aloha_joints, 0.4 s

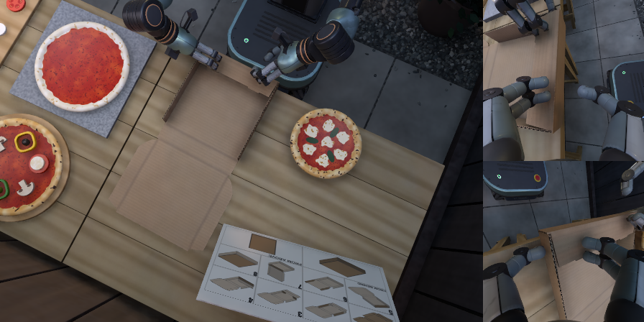R joints 21 -6 79 28 -107 -75, 493 -74 31, -15 53 -84, 14 85 51, 51, tips 0 -34 131, 12 33 132, -12 35 132. L joints -2 -6 108 34 -90 -6, 453 65 48, 23 -63 -74, -94 5 -33, 37, tips 0 28 129, 12 -27 131, -12 -25 131. Torso joints 739. Base. Camera 853 206 1086, -14 -7 -99, -44 90 0
[-0.042, -0.099, 1.880, 0.592, -1.563, -0.105, 0.30, 0.000, 0.028, 0.129, 0.012, -0.027, 0.131, -0.012, -0.025, 0.131, 0.365, -0.098, 1.385, 0.495, -1.864, -1.316, 0.40, 0.000, -0.034, 0.131, 0.012, 0.033, 0.132, -0.012, 0.035, 0.132, 0.739, 0.000, 0.000, 0.000]

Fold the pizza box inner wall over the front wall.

[-0.042, -0.100, 1.880, 0.592, -1.564, -0.104, 0.30, 0.000, 0.028, 0.129, 0.012, -0.028, 0.131, -0.012, -0.027, 0.131, 0.367, -0.099, 1.375, 0.488, -1.860, -1.315, 0.38, 0.000, -0.034, 0.131, 0.012, 0.033, 0.132, -0.012, 0.028, 0.132, 0.739, 0.000, 0.000, 0.000]
